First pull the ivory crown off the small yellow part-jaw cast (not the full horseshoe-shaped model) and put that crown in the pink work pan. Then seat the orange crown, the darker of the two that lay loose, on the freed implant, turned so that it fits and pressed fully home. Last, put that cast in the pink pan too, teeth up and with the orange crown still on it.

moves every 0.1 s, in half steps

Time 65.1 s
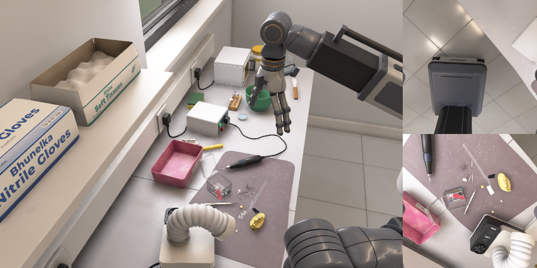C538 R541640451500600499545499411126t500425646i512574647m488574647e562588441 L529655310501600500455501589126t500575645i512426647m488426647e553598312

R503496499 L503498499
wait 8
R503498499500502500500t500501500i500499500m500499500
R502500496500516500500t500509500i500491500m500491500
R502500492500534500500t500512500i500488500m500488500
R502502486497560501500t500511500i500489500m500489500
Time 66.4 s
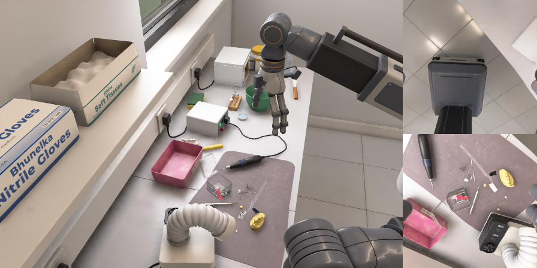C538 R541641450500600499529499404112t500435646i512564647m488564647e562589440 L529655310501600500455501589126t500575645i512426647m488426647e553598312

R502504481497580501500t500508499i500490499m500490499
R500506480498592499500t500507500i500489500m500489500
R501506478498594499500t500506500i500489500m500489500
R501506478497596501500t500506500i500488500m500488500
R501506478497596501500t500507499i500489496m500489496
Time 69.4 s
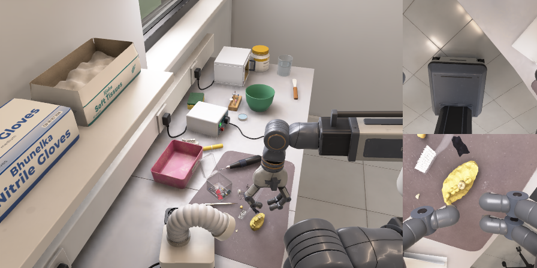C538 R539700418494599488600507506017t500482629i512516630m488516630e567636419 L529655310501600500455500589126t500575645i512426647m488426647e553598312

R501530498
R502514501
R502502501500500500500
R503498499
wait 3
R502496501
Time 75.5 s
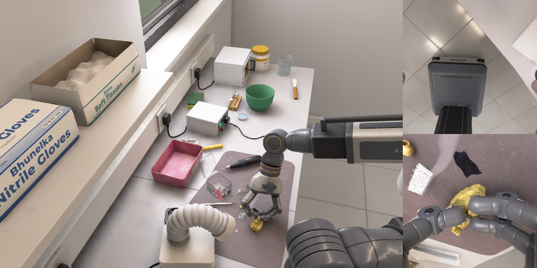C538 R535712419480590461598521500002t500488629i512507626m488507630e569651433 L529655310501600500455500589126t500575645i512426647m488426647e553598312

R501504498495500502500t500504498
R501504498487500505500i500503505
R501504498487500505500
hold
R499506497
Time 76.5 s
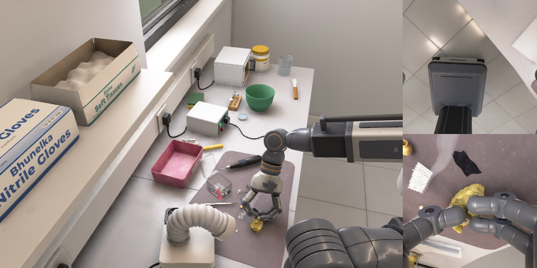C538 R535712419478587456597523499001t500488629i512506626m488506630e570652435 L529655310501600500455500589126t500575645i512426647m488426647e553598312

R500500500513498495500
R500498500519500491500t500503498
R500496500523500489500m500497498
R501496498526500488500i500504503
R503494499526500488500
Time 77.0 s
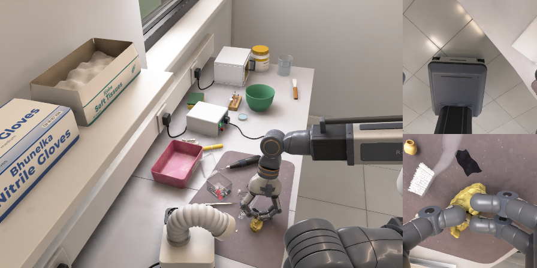C538 R535712419487596474599514503003t500488629i512509630m488506630e567648428 L529655310501600500455501589126t500575645i512426647m488426647e553598312

R502490501523500489500i500501501m500497499
R500486500517500492500t500502499i500499499
R501482498511500496500
R503478499m500498499
R502482501
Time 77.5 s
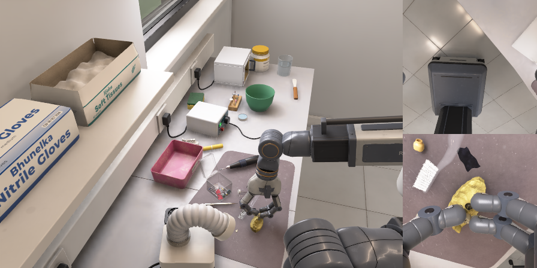C538 R536708419492598485600509504003t500488630i512509630m488506630e564644422 L529655310501600500455501589126t500575645i512426647m488426647e553598312

R502490501
hold
hold
R503490499
R500478500
R489462510503496504500
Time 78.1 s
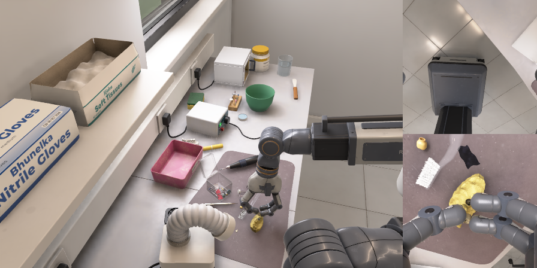C538 R536706419492598484600509504003t500488630i512509630m488506630e564642422 L529655310501600500455501589126t500575645i512426647m488426647e553598312

R475446521506488507500
R454434536510480511500
R437428550515472516500
R426428558518468519500
R423434561519468520500
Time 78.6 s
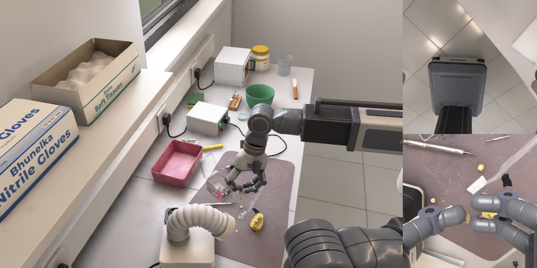C538 R522690430483598492595518525003t500488630i512509630m488506630e556629427 L529655310501600500455500589126t500575645i512426647m488426647e553598312

R419446566521466521500
R417458569526464521500
R414472570528462520500
R411482571528462520500
R409490572531462519500
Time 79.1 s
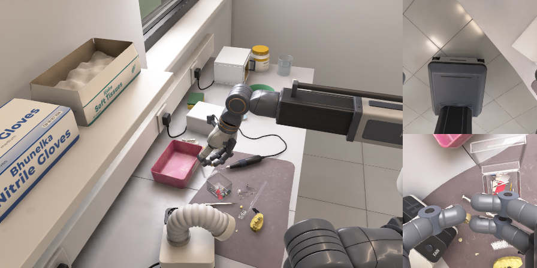C538 R499680449467594505577524559003t500488630i512509630m488506630e543624436 L529655310501600500455500589126t500575645i512426647m488426647e553598312

R409498572535460519500
R409502572542456519500
R411508571546454519500
R418522567543460518500
R425538562533470513500
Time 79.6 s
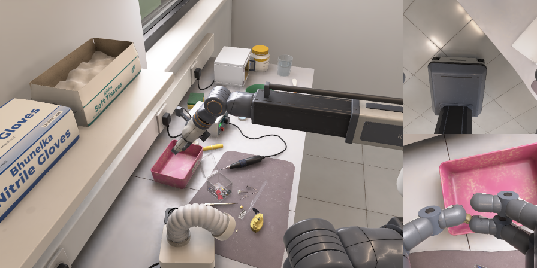C538 R474682468448583521546507589003t500488630i512509630m488506630e529631445 L529655310501600500455500589126t500575645i512426647m488426647e553598312

R440564549520482509500
R455582534
R475588519
R492580507
R502566501
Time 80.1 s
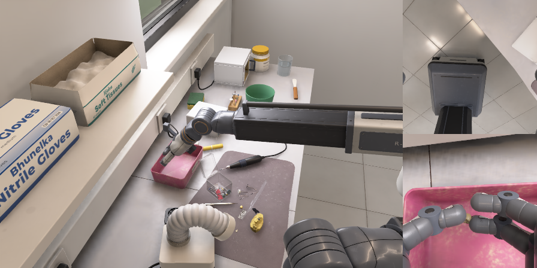C538 R463702477443579523538500592003t500488630i512509630m488506630e521650452 L528655310501600500455501589126t500575645i512426647m488426647e553598312

R504552497500500500500
R503536499
R503522499
R503508499
hold
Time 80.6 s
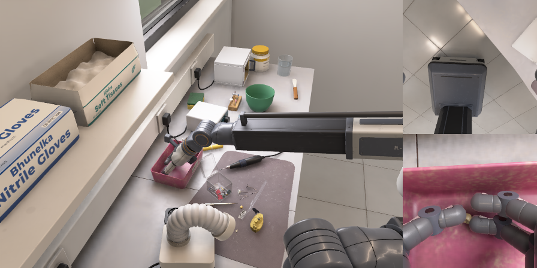C538 R463712477443579523539500592003t500488630i512509630m488506630e520658452 L528655310501600500455501589126t500575645i512426647m488426647e553598312

R503496499
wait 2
R503500499
R503504499
R503506499
R503496499
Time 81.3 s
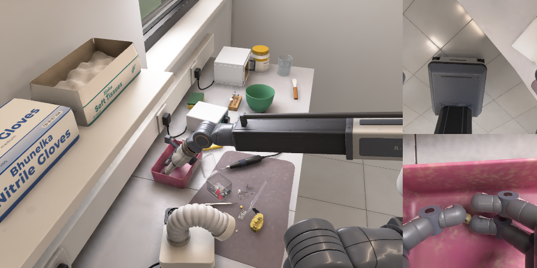C538 R463713477443579523539500592003t500488630i512509630m488506630e520659452 L529655310501600500455501589126t500575645i512426647m488426647e553598312

R500496500
R500496500
hold
hold
hold
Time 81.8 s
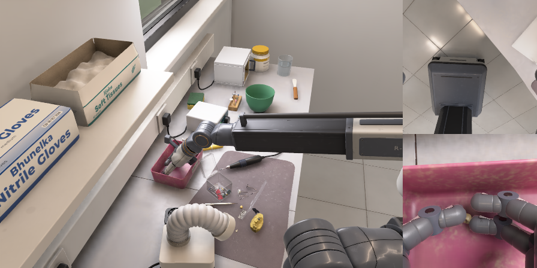C538 R463712477443579523539500592003t500488630i512509630m488506630e520659452 L529655310501600500455501589126t500575645i512426647m488426647e553598312

Rt500502498m500498500
Rt500501499m500499500
Rt500499500m500501500
R500496500t500498500i500502500m500502500
Rt500497500i500504500m500504500
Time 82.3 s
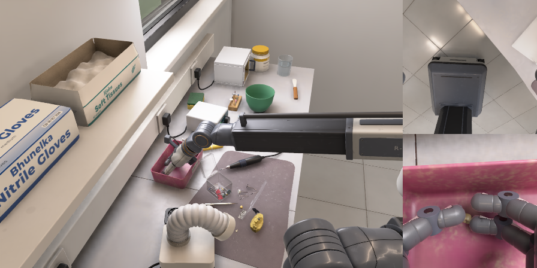C538 R463713477443579523539500592005t500487630i512510630m488507630e520659452 L529655310501600500455501589126t500575645i512426647m488426647e553598312

Rt500496500i500505500m500505500
R503496499
Ri500502500
hold
hold
R503482499
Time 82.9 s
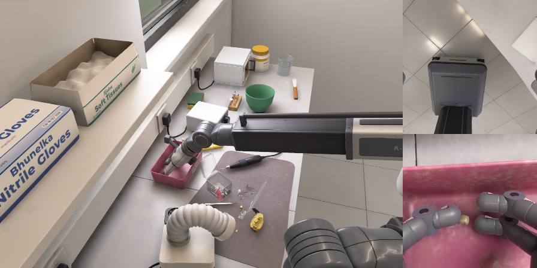C538 R463712477443579523539500592012t500483630i512514630m488511630e520659452 L529655310501600500455501589126t500575645i512426647m488426647e553598312

R503464499
R502438501m500502500
R503420499t500501500
R506406496m500502501
R514404489t500499500i500502501m500503501
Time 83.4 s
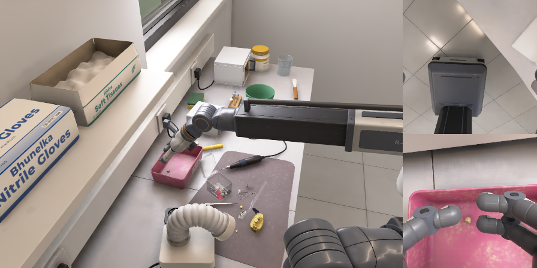C538 R464694476443579523538500592013t500484630i512514630m488513630e521646452 L528655310501600500455501589126t500575645i512426647m488426647e553598312

R533410478498502495500t500499500
R550422464493504488500
R570442449487508481500i500501500
R585464436483510474500
R595478430482510472500
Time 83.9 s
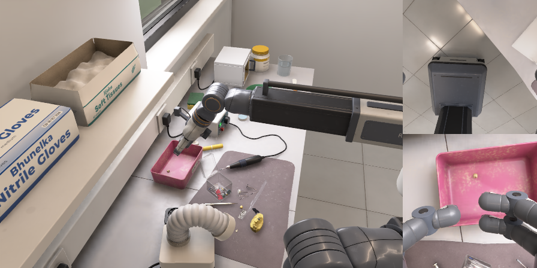C538 R481680464457588518544503590016t500483629i512516631m488515631e529627444 L529655310501600500455501589126t500575645i512426647m488426647e553598312

R597484429482510472500
R597492429482512472500
R596498428483512470500
R595514430484512468500
R592528430485512466500
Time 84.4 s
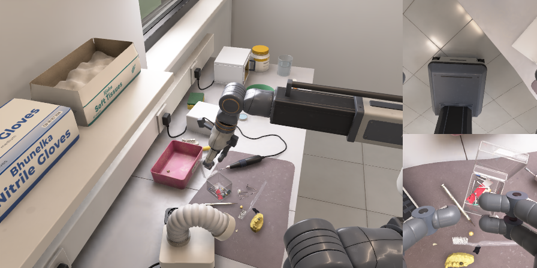C538 R506681445482598508554503584016t500483629i512516631m488515631e540622433 L529655310501600500455501589126t500575645i512426647m488426647e553598312

R589544433484512468500
R582556439487510472500
R570570449491506482500
R554578461495504491500
R533578478
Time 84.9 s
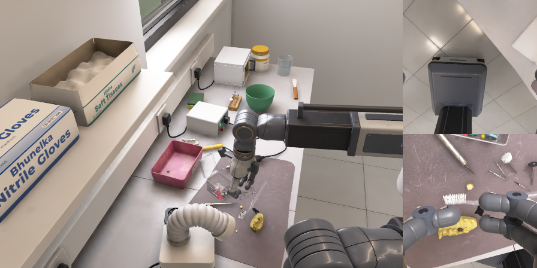C538 R524698432499600500559500580016t500483629i512516631m488515631e548634425 L529655310501600500455501589126t500575645i512426647m488426647e553598312

R514572489499500497500
R505554498
R503536499
R503516499
hold
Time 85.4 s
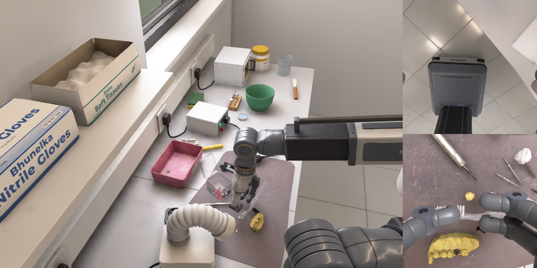C538 R525710431500600500559500581016t500483629i512516631m488515631e549645424 L529655310501600500455501589126t500575645i512426647m488426647e553598312

hold
R498508504
R497522507
R498524508
R501516503
R502508501
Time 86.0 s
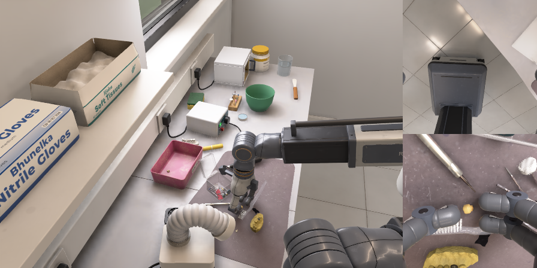C538 R524714433500600500559500581016t500483629i512516631m488515631e548648425 L529655310501600500455501589126t500575645i512426647m488426647e553598312

hold
hold
hold
R503498499
R503500499
R501504498
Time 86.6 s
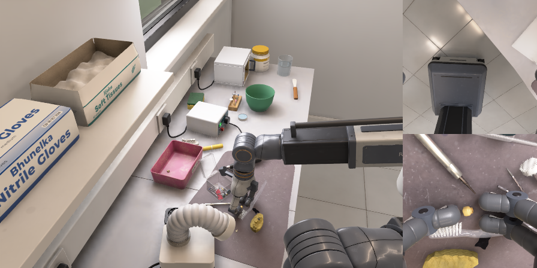C538 R524715433500600500559500581016t500483629i512516631m488515631e548649425 L529655310501600500455501589126t500575645i512426647m488426647e553598312

R500506500
R502506501
R502496501
Rm500501500
hold
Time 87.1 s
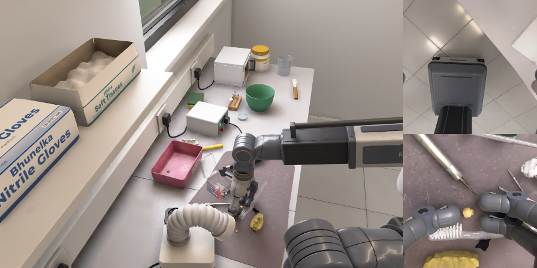C538 R524715433500600500559500581016t500483629i512516630m488516631e548649426 L529656310501600500455501589126t500575645i512426647m488426647e553598312

hold
hold
hold
R503494499
R504490502
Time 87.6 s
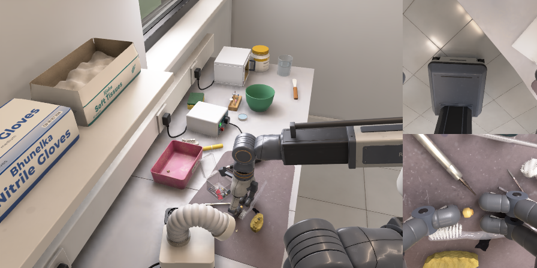C538 R524715433500600500559500581016t500483629i512516630m488516630e548649426 L529655310501600500455501589126t500575645i512426647m488426647e553598312

R505490503
R505492504
R505494504
R505496504
R506496505
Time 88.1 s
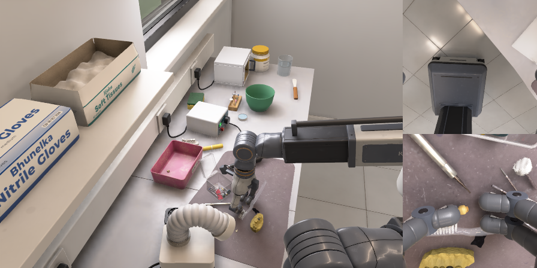C538 R525714434500600500559500581016t500483629i512516630m488516630e548648426 L529655310501600500455501589126t500575645i512426647m488426647e553598312

R506496505
R505496504
R505496504
R505496504
R505494503
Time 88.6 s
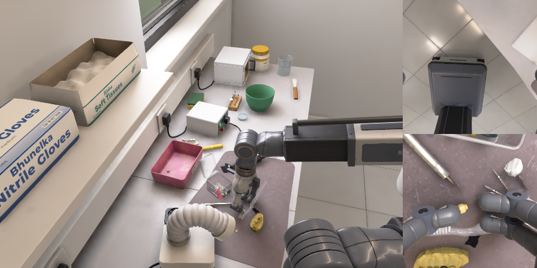C538 R526714435500600500559500581016t500483629i512516630m488516630e549648427 L529655310501600500455501589126t500575645i512426647m488426647e553598312

R505494503
R505494504
R505496504
R505496504
R505496503
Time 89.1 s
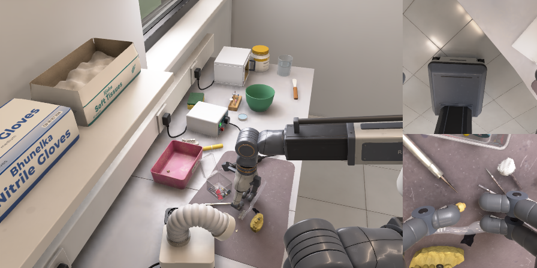C538 R527713436500600500559500581016t500483629i512516630m488516630e550648428 L529655310501600500455501589126t500575645i512426647m488426647e553598312

R505494503
hold
hold
R501496498t500502499i500499499m500499499
R498496495501500503500t500502500i500499500m500498500
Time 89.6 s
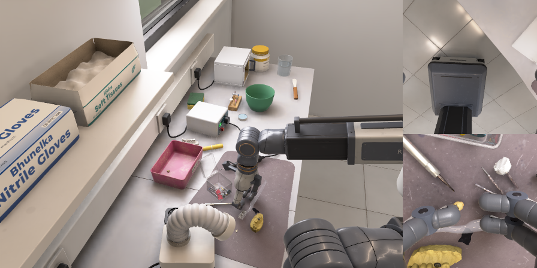C538 R527713436500600500559500581016t500483629i512516630m488516630e550647429 L529655310501600500455501589126t500575645i512426647m488426647e553598312

R494498495505500504500t500502499m500499500
R491500496511500505500i500499500m500499500
R492500498513500506500t500499500i500501500m500501500
R494500499513500506500t500500501i500500501m500499501
R496500500
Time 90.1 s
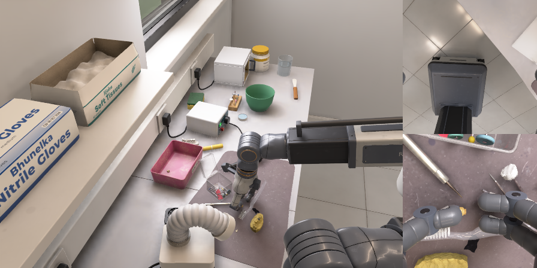C538 R525714436496600508559496580014t500484629i512515630m488515630e551648424 L529655310501600500455501589126t500575645i512426647m488426647e553598312

Ri500499500m500499500
hold
hold
Rt500499501
Rt500497501i500501500m500502500
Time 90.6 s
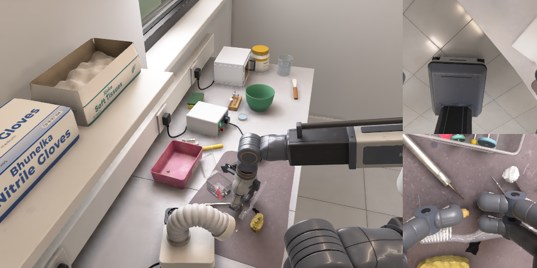C538 R524714436496599509559495580012t500485629i512515631m488514630e551648423 L529655310501600500455500589126t500575645i512426647m488426647e553598312

R501498498
R500498496498500499500t500497500
R501500494493500497500t500498500i500501500
R503500495489500495500
R504500497487500494500t500501500
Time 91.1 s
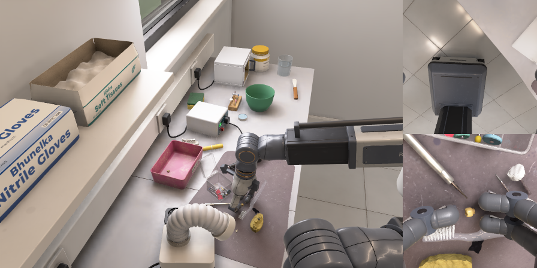C538 R524714435498600505559497580017t500482629i512516631m488516630e549648425 L529655310501600500455501589126t500575645i512426647m488426647e553598312

R504498497489500495500
hold
hold
R505498503
R506498505
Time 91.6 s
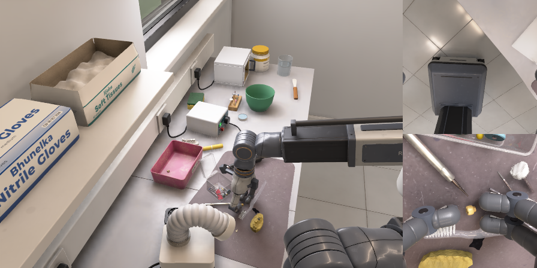C538 R525714435500600500559500581016t500483630i512516631m488516630e548649427 L529655310501600500455501589126t500575645i512426647m488426647e553598312

R507498508
R508496506
R506496505
R505496504
R505496504
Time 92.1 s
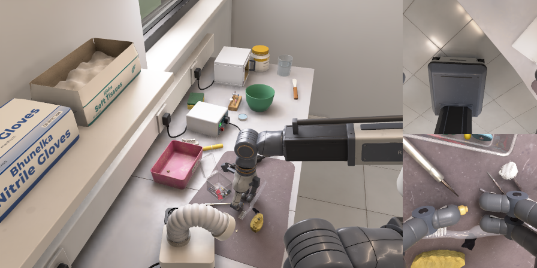C538 R526714436500600500559500581016t500483630i512516631m488516630e550649428 L529655310501600500455501589126t500575645i512426647m488426647e553598312

R505494504
R505494504
R505494504
R507494503
R507494503
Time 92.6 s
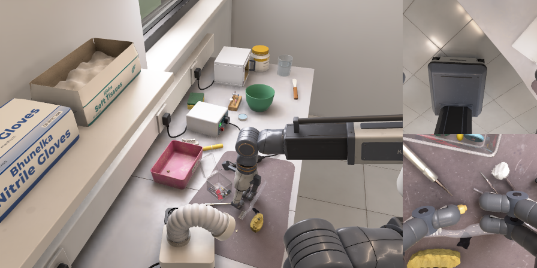C538 R527714437500600500559500580016t500483630i512516631m488516630e550648429 L529655310501600500455501589126t500575645i512426647m488426647e553598312

R505496504
R505496504
R505496504
R504494502
R501494498
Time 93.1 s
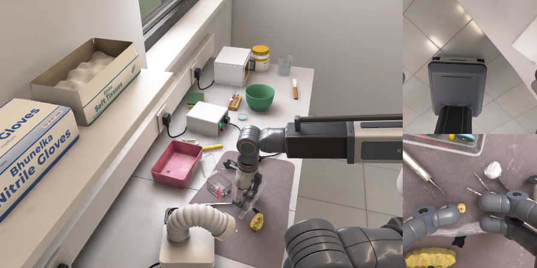C538 R528713439500600500559500580016t500483629i512516631m488516630e551648430 L529655310501600500455501589126t500575645i512426647m488426647e553598312

R498496495
R494498495505500503500t500502499i500498499m500499499
R493498497511498505500t500500499i500499500m500500501
R492498498512500508500t500502499i500498499m500499499
R492500498512500508500m500499500
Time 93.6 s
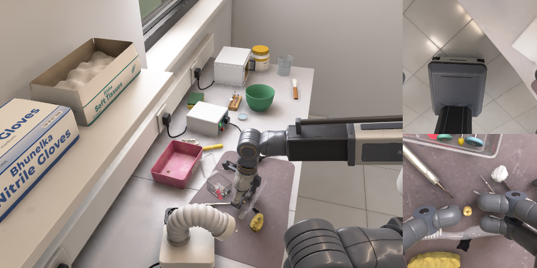C538 R526713438497600506559497581015t500484629i512515630m488516631e551648427 L529655310501600500455501589126t500575645i512426647m488426647e553598312

R496500498509500504500
Rm500499500
Rt500499501i500501501m500501501
Ri500500501m500500501
R500496500500498500500
R502496501500488500500m500499500
